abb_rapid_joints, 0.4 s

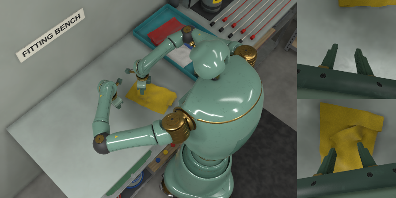R joints 92 1 -105 79 110 -88 69, 495 47 816, -1 0 -100, 60 -80 0, 49. L joints 76 53 -77 105 108 -95 -12, 514 234 854, 1 -17 -99, -100 1 -1, 40. Torso joints 288. Base. Camera -161 704 2330, 34 -36 -87, -72 -69 1
T_ROB_R: MoveAbsJ [92.0,1.0,-105.2,79.4,109.6,-87.5,69.3], vmax, fine, tool0;
T_ROB_R: g_MoveTo 48.7;
T_ROB_L: MoveAbsJ [75.7,52.9,-76.6,104.9,108.2,-94.8,-12.4], vmax, fine, tool0;
T_ROB_L: g_MoveTo 39.8;
Set_torso [288.4];
Set_base [0.0,0.0,0.0];

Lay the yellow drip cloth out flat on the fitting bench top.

T_ROB_R: MoveAbsJ [90.4,1.0,-104.7,78.2,108.1,-87.5,51.7], vmax, fine, tool0;
T_ROB_L: MoveAbsJ [76.1,53.1,-76.5,105.2,108.5,-95.1,-12.1], vmax, fine, tool0;
Set_torso [286.0];
Set_base [0.0,0.1,0.0];
